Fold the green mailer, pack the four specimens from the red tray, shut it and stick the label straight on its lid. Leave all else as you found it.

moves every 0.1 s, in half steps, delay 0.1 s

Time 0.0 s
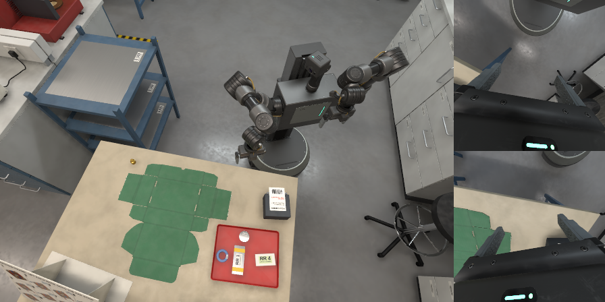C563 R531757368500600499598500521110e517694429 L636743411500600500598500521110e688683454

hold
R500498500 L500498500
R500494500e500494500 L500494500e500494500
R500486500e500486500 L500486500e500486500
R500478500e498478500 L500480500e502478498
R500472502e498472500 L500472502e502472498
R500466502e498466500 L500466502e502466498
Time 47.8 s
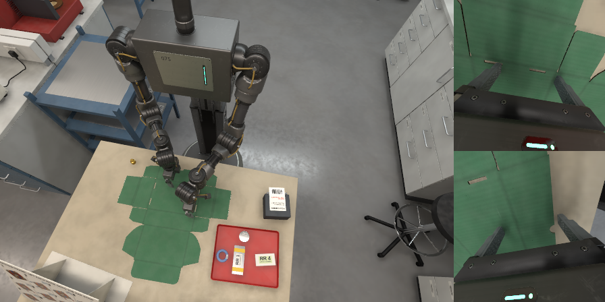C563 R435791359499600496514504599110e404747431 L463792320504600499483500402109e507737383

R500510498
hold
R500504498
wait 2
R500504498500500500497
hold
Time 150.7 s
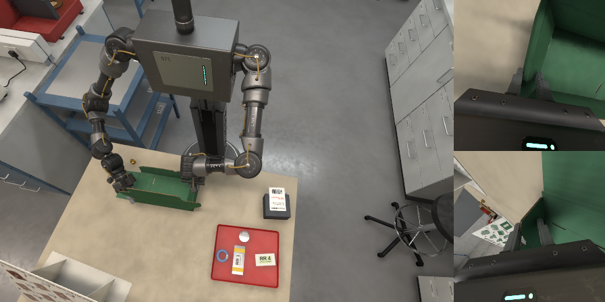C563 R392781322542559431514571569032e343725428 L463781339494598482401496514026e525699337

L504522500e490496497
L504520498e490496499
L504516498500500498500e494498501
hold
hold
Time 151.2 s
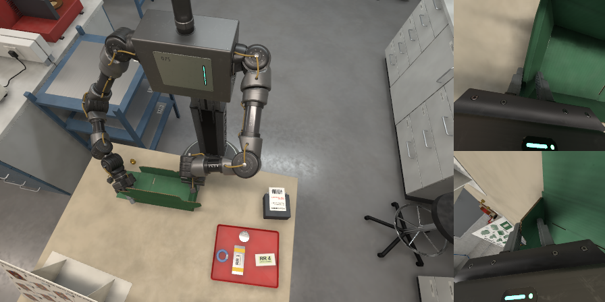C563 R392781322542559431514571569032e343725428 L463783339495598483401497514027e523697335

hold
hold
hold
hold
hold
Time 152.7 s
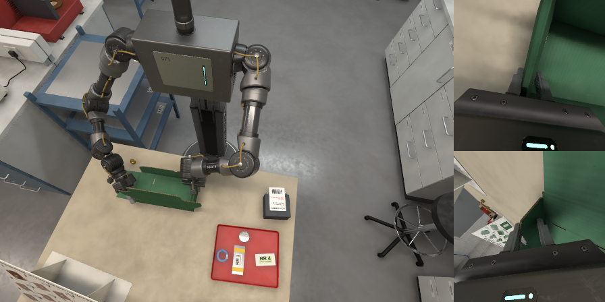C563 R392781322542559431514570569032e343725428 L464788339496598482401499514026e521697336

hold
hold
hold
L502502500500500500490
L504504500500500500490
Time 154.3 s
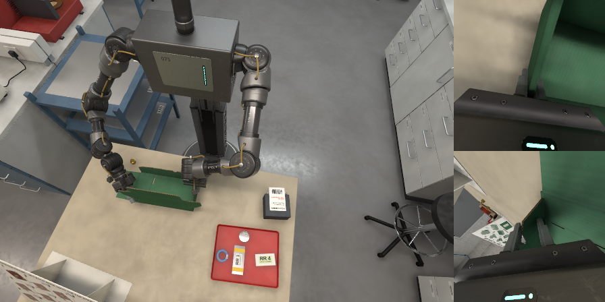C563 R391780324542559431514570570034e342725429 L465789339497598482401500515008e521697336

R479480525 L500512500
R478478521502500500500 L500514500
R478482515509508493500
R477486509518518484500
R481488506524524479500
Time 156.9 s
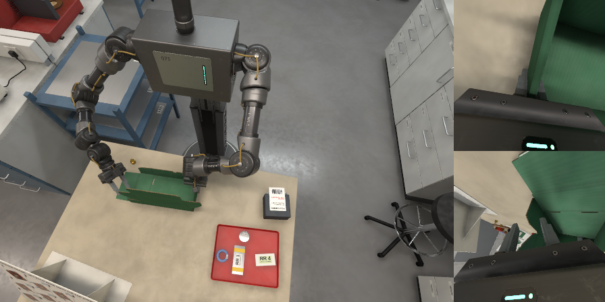C563 R380771332539567437545546576044e333717434 L465792338496596473401500514009e521700337

hold
hold
hold
hold
hold
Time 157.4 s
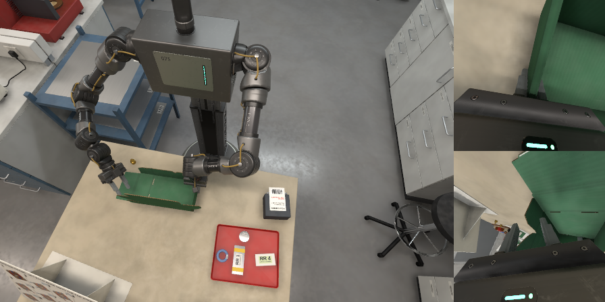C563 R380771331539567437545546576044e333717434 L465792338496596473401500514009e521700337

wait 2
L500516496494500501500
L500518496
L502520496492500501500
L502522496
L502524496
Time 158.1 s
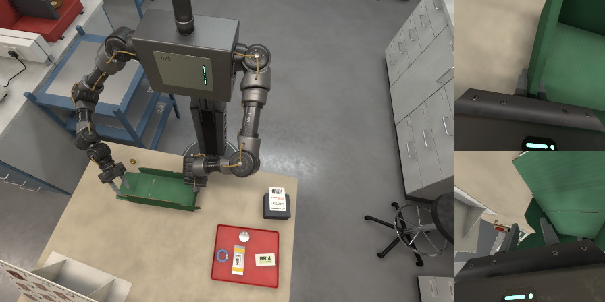C563 R380771332539567437545546576044e333717434 L465792338496596472401500514009e521700337

L502526496490500501500
hold
hold
hold
L500520496494498501514
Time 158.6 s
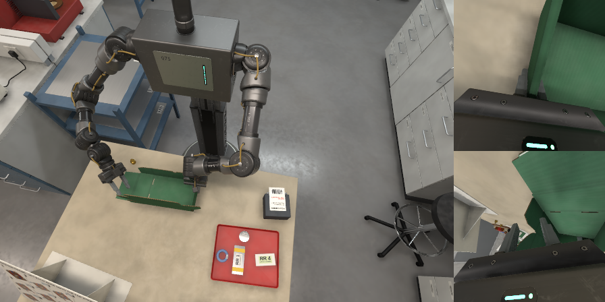C563 R380771332539567437545546576044e333717434 L465792338496596472401500514009e521700337

L500512496496498500506
L500504496498500500500
L498498498500500500500
hold
L500500498
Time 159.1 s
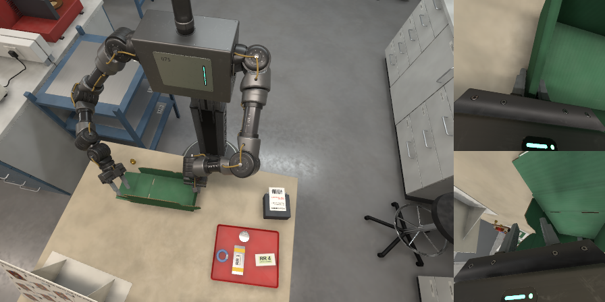C563 R380771331539567437545546577044e333717434 L465791338496596473401500514015e521700337

L502500498
hold
hold
hold
hold
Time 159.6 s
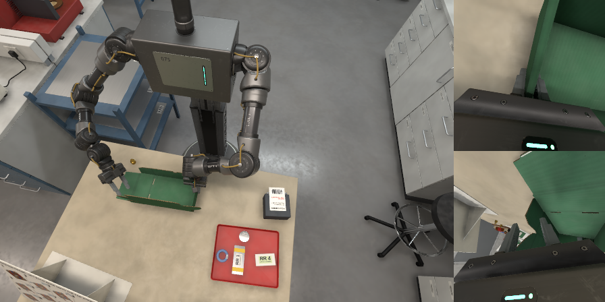C563 R380771331539567437545546577044e333717434 L465791337496596472401500514015e521699337

L502504500498500500497
L502508502496500500500
L502510502494500501500
L500512502490500501497
L500512500488500501500
L500512500486500502497
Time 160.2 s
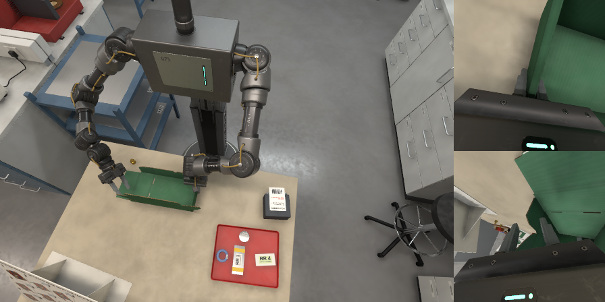C563 R380771331539567437545546577044e333717434 L465791337495595469401500514011e521700337

L500512500484500502500
L500512498484500502500
L500516498486500502500
L500520498488500501500
L500522498
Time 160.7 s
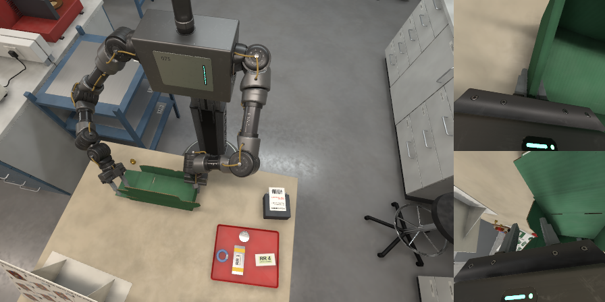C563 R380771332539567437545546576044e333717434 L465790337494592462401499514010e521701338

L500526498
hold
hold
R494504485504498496460 L500524498488500499495
R491506473507494493460 L500524500486500502495
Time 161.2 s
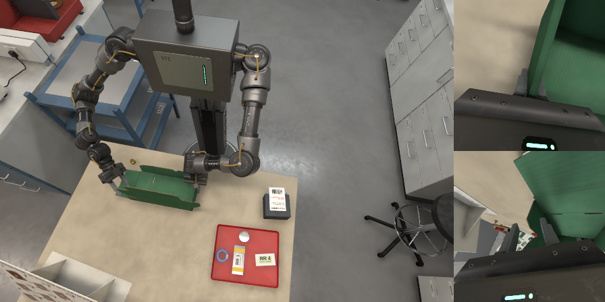C563 R380771332539567437545546576044e333717434 L465790337494592462401499514010e521701338

R488506463511492493460 L500524500484500502495
R488508463511490495500 L500524500486498502500
R488508465511490495500 L500526502484498502500
R488506469509490495500
R491504479505494495500 L500528502486498502500
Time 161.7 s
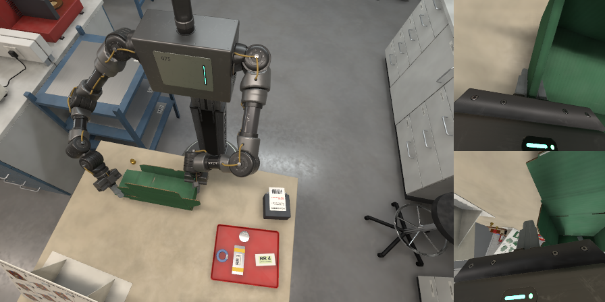C563 R378772324547569445542538583000e334715422 L465790337493590458401499515009e521702338

R497502488
R498502496502500500500
hold
hold
L500526502500498498500
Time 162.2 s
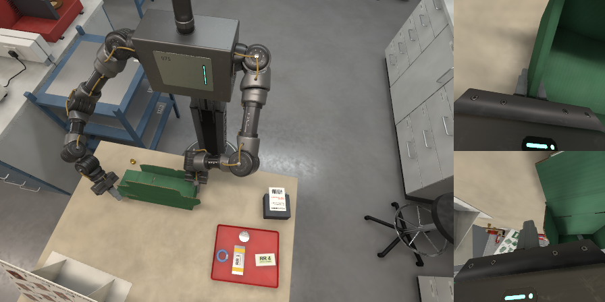C563 R377773322549570448540535585000e335714418 L465789337493589456401499515009e521702339

L500522502508498497500
L500522502514498496500
R500500498 L500520504514498496500
L500518504508498499500
hold
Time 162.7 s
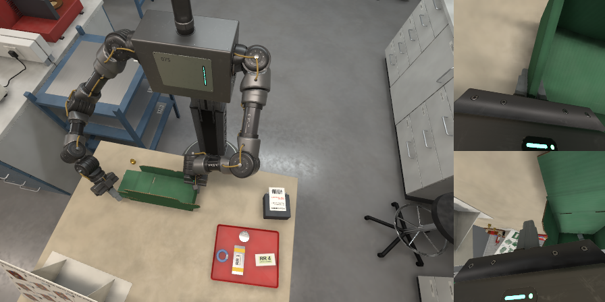C563 R376773322549570448540534585000e334714418 L465791337495594466401500515009e521701338

hold
hold
R507510491504498498500
R514518480508496497500
R517524474512494497500
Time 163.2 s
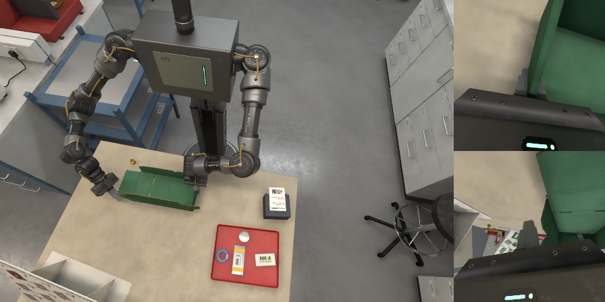C563 R377774321550570449540533585000e335714417 L465791337495594468401500514009e522701338

R519526476512494497500
R522526483508496497500
R525526493
R526526499
R527524503
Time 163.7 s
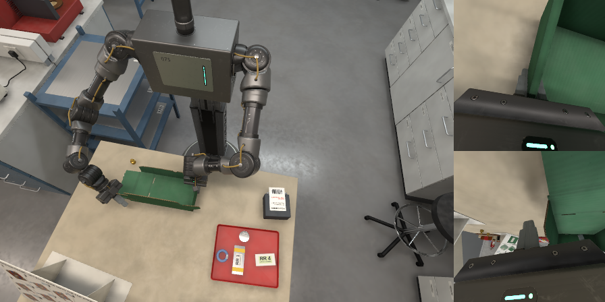C563 R383780317554572456538527589000e341715407 L465791337495595468401500514009e522701338

R520516514
R511508529
R506502536
R509502541
R518500548
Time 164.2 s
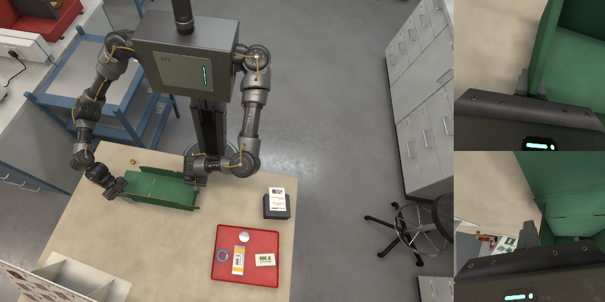C563 R387783322553572456538527589000e341718411 L465791337495595468401500515009e522701338

R525500557
R530500551498500502500
R528500535499502506500
R529500525499504508500
R531500521497504508500
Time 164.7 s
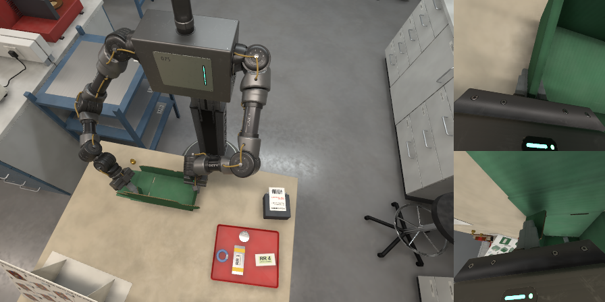C563 R392782333551573454538528588000e339720422 L465791337494594468401499515009e522701338

R534498516497502508500
R535498510497502510500
R537498506499502512500
R539500504499502512500
R545498493499502508500
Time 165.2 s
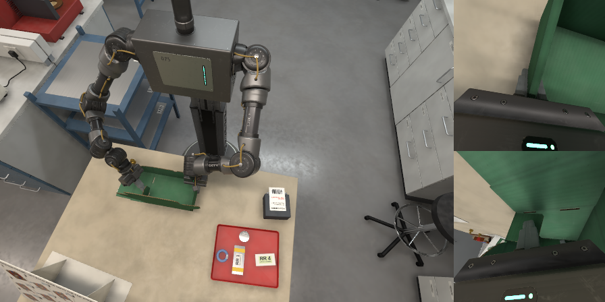C563 R401782337543577452537533586000e342723425 L465791337495595468401499515009e522701338

R554498480
R550498466
R542500461
R528500462
R517500470
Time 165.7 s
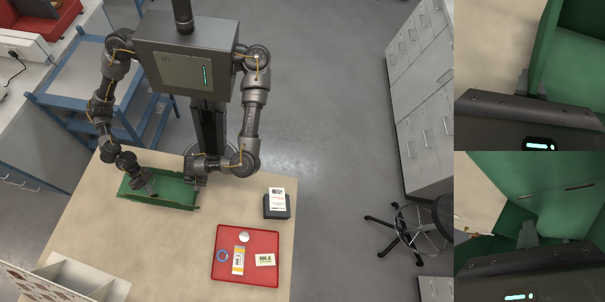C563 R413782330541577451537535586000e351728417 L465791337495595468401499514009e522701338

R508500481
hold
R500500498
hold
R498500498 L498512502496500500500
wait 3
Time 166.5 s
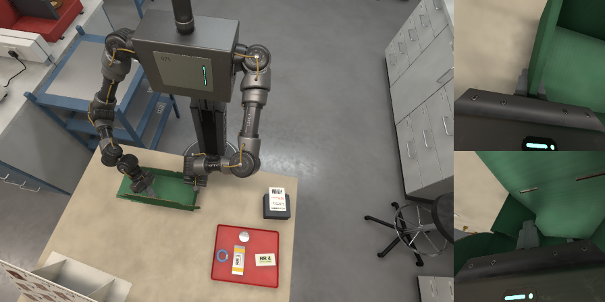C563 R414782327541577451537535586000e352728415 L465791337495595468401500514009e522701338

R489498511
R481496524500498500500
R476496533
R476496533
R471492530502498498500
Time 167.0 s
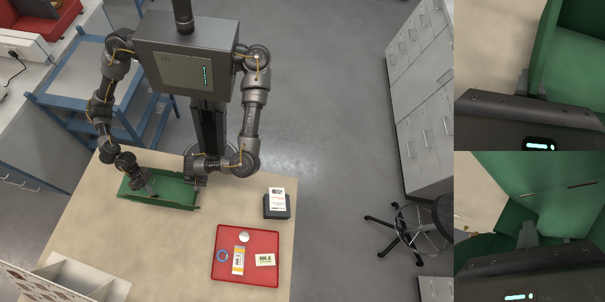C563 R410781332541577452536535586000e347726420 L465791337495595468401500514009e522701338

R467488528504496498500
R465486526504496498500
R465486526504496498500
R467484530506496497500
R470478534506496497500
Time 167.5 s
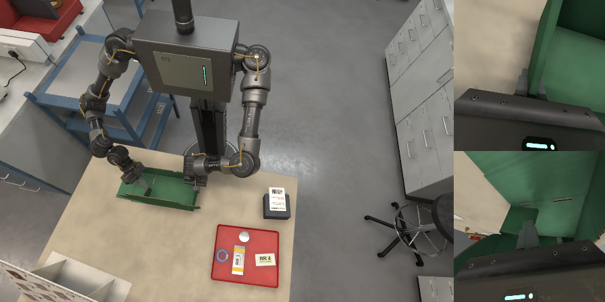C563 R403778339543578454535533588000e341722424 L465791337495595468401500514009e522701338

R470474536506496497500
R468474540508496499500
R475474545508496499500
R482476550508494499500
R486480554508494499500
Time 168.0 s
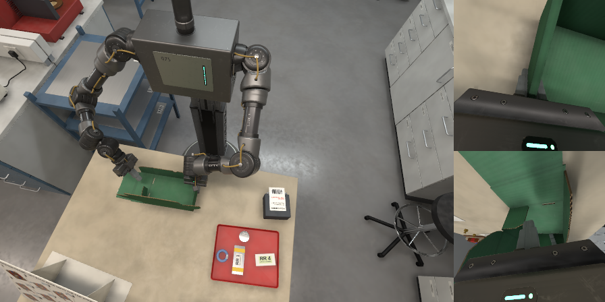C563 R396772348545580460532527591000e332715429 L465791337495595468401500514009e522701338

R486482556510494499500
R493492573512494499500
R498508589512492501500
R505534578512492501500
R508554549510494499500
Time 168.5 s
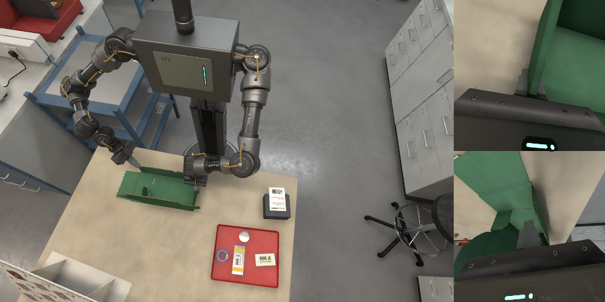C563 R393769365547582469528519594000e325708437 L465791337495595468401500514009e522701338

R510564517
R510562497
R507540493
hold
hold
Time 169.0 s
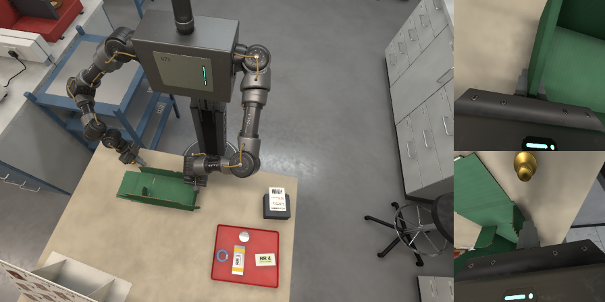C563 R395782371549583474525515596000e329713440 L465791337495595468401500514009e522701338

hold
hold
R497500472
R496500446
R502500431
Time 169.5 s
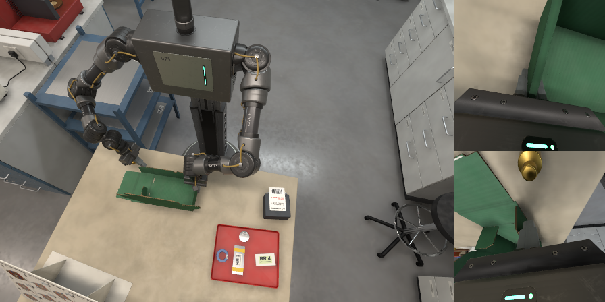C563 R395782368549583474525515596000e330713439 L465791337495595468401500514009e522701338

R508500435
R514500448502498502500
R515500460504498504500
R516500468505498505500
R519500472505498505500
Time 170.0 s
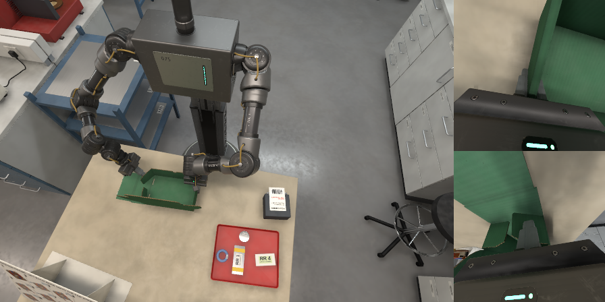C563 R398782355547585477524513596000e336717424 L465791337496595468401500513009e521701338

R525500475504498504500 L498512500
R528500479504498504500
R528500481504498504500
R528500485507496505500
R537500490509496507500
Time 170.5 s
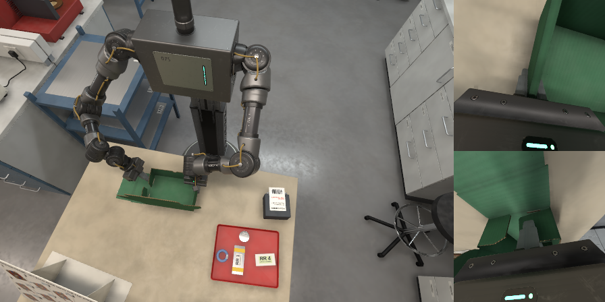C563 R404782350545587481521511597000e340719416 L465791337495595468401500514009e521701338

R548500496509496507500e528500450
R553500508507498509500e521494453
R550500518507498509500e513490460
R539500522e507492475
R524500519e501494490
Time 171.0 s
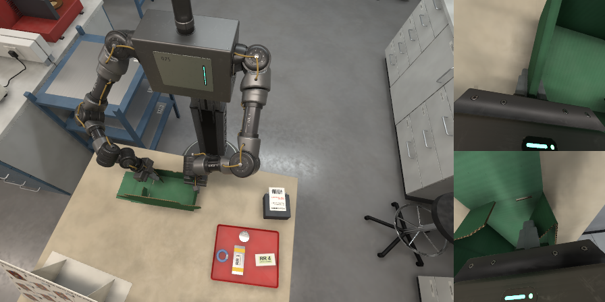C563 R416782352539591488518506598000e346718403 L465791338495595468401500514009e521701338

R512502513
hold
hold
hold
R487496491
R476492483
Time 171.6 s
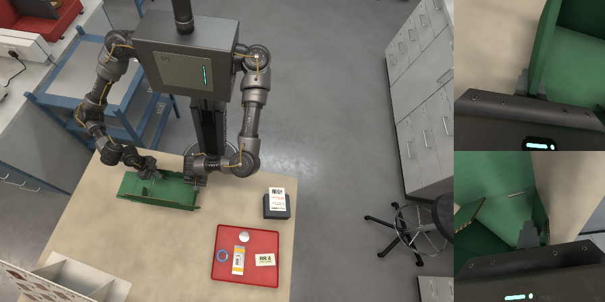C563 R418782354539591488518505598000e346718403 L465791338495595468401500514009e522701338

R467490478
R467490478
R468486482502498502500e482472484
R468480486503498506500e477460475
R466474486503500508500e476452471
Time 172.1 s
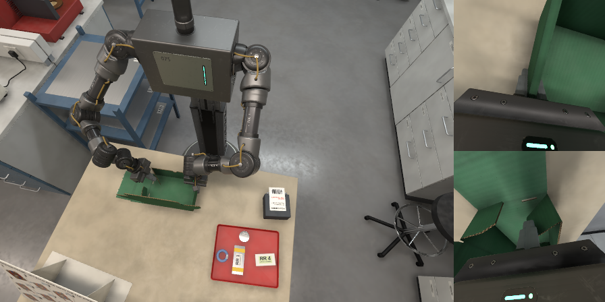C563 R411779349539591488518505598000e343713401 L465791338495595468401500514009e522701338

R466472486505500507500e478450468
R468462484506498513500e484438452
R470454481508498517500e493430440
R480464484506500515500e501448454
R493484493
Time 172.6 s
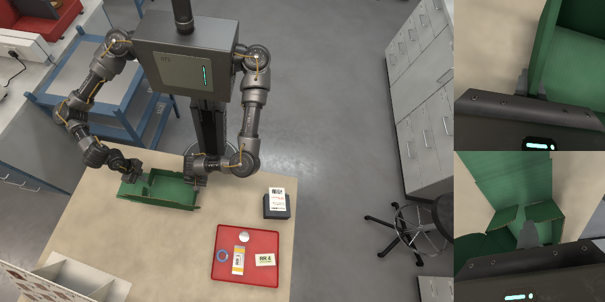C563 R403771346530595492516503599000e338699391 L465791338495595468401500514009e522701338

hold
hold
hold
R499502492503498506540e509486477 L500512500496500500507
R498502486506498513540e521472457
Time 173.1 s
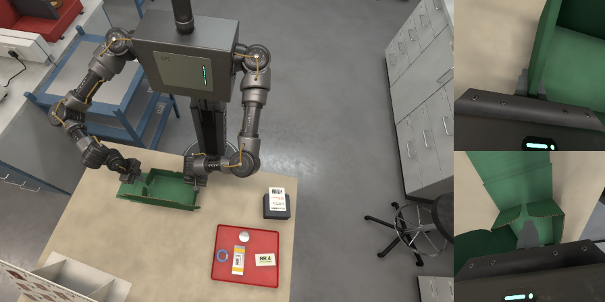C563 R402768345526596493517502599000e338696389 L465791338495595468401500514009e522701338

R498504486506500513540e521474457
R499510492503500510540e515484474
R500514496503500506540e510490483
R499512494500500504500e511490487
hold
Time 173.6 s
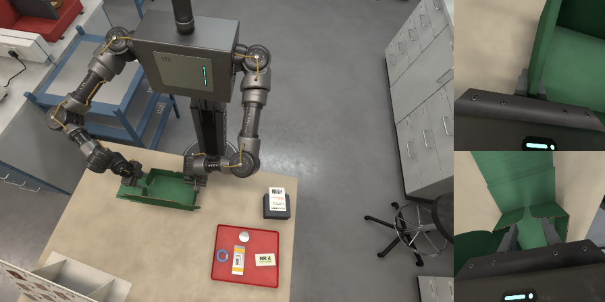C563 R402770343518598497516500599055e342692381 L465791338495595468401500514009e521701338

R500504498
hold
hold
hold
R500508498
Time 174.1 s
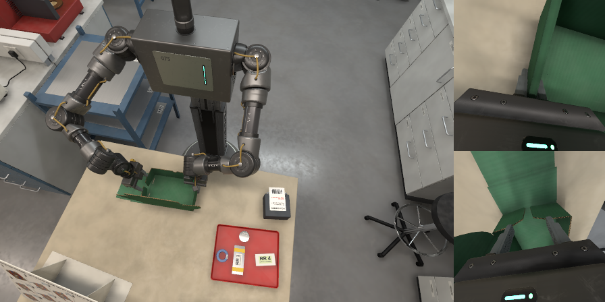C563 R402771343517598497516501599066e343691380 L465791338495595468401500514009e522701338

R500516498500498500500e503498494
R502520498e503494492
R502516498e503494492
hold
R500510500
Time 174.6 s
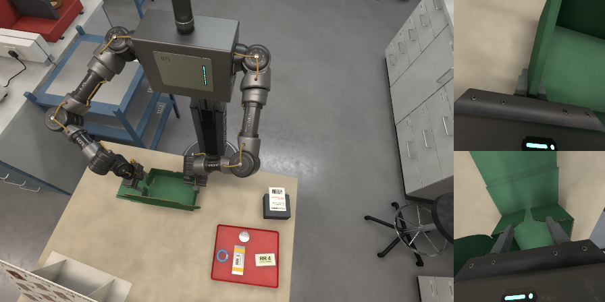C563 R402774342517598497515501599066e343690379 L465791338495595468401500514009e521701338

hold
hold
R500514500500500502488
R500518500
R500520500
R500522500
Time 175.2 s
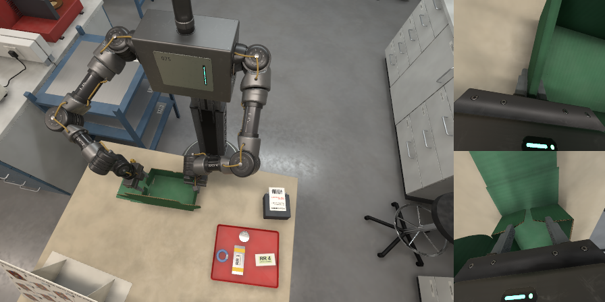C563 R402774342517599497515501599056e343690379 L465791338495595468401500514009e521701338

hold
hold
R500516502502500500500
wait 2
L500512500492498501500
L500512500490498501500
L500510498486498502500
L498510498482500502500
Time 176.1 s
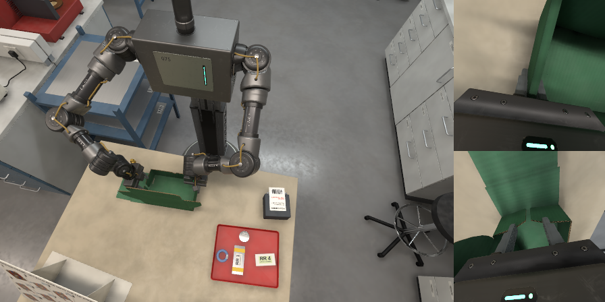C563 R402775342517598497515501599053e343690379 L465791338495595468401500514009e521701338

L498512496480500502507
L498514496482500502500
L498516498486500502500
L500520498486500502500
L500522500
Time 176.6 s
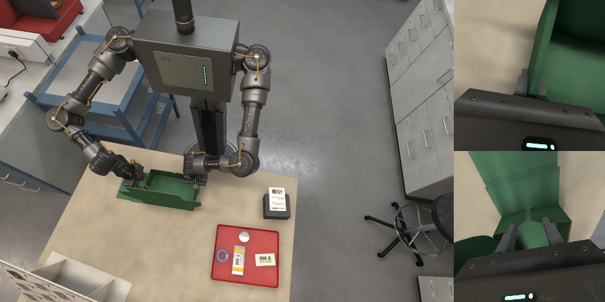C563 R402775342517598497515501599053e343690379 L465791337495593463401500514010e521702338

L500526500
hold
hold
L500526500488500501490
hold
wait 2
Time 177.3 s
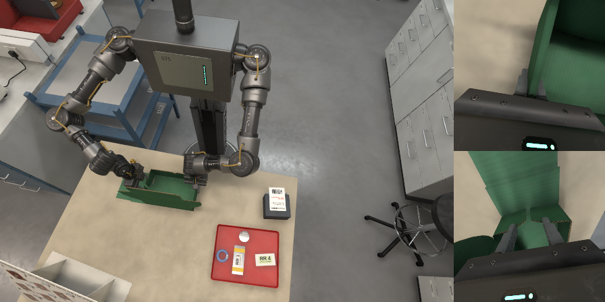C563 R402775342517598497515501599053e344690379 L465791337495593462401500514009e521702338

hold
L498516500492500501515e493506505
L498508500496500500511
L498500502498500500500
L498494502
L498494502498500500500
hold
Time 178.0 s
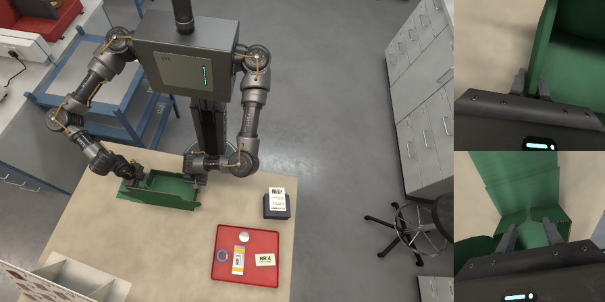C563 R402775342517598497515500599053e343690379 L465790337495593463401500514020e520701338

hold
hold
hold
L500502498
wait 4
L498504496
hold
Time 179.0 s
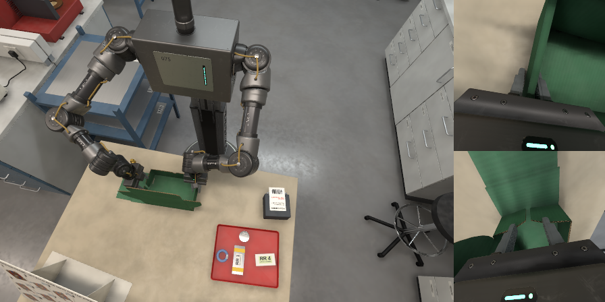C563 R402775342517598497515500599053e343690379 L465790338495592462401500514020e520701338

hold
hold
L500484502506500499500
L502466504514500498500e498464482
L502456502518500498500e493444473
L500456502518502496500e489436471
